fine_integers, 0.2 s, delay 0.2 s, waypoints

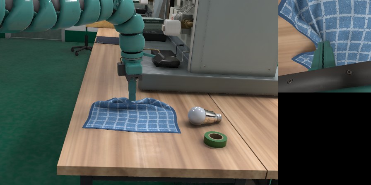R 706 -337 50, 7 -3 -100, -63 -78 -2, 1. Camera -45 -985 421, 73 60 -34, 65 -75 7
70587,-33709,5039,29564,-10523,1140,106

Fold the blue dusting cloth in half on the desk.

68053,-36014,5124,29227,-10528,1392,0
